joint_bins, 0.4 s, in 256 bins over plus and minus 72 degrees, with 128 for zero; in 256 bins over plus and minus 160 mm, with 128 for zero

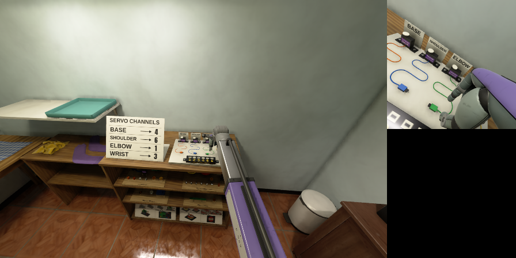R joints -19 98 174 1 -63 11, 753 277 93, -7 12 -99, 98 19 -5, 9, tips 15 27 122, 16 65 123, 6 37 87, -8 31 78, -19 32 71. Torso joints 555. Base. Camera 42 196 705, 81 23 -55, 27 -96 0

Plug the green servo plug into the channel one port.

127 127 128 128 128 129 12 128 129 128 128 127 128 128 128 127 127 128 128 128 128 128 128 128 128 128
